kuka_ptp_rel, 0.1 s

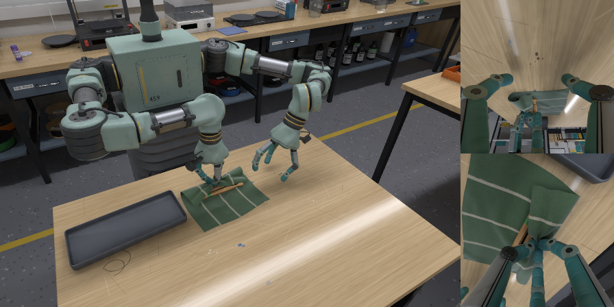R joints 93 11 -92 106 -121 106 62, 418 23 32, 0 1 -100, -100 2 0, 3, tips 0 -6 148, 8 6 146, -9 7 148. L joints 75 54 -69 110 -110 97 53, 462 194 44, -1 -42 -91, 88 43 -21, 89, tips 0 53 147, 45 -26 147, -46 -26 147. Torso joints 287. Base. Camera 1013 -231 628, -70 37 -61, 47 88 0

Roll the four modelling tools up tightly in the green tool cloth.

R: PTP_REL {A1 0.28, A2 -0.01, A3 0.15, A4 -0.09, A5 0.24, A6 0.17, A7 -0.16}
R: GRIP(0.0)
L: GRIP(89.5)
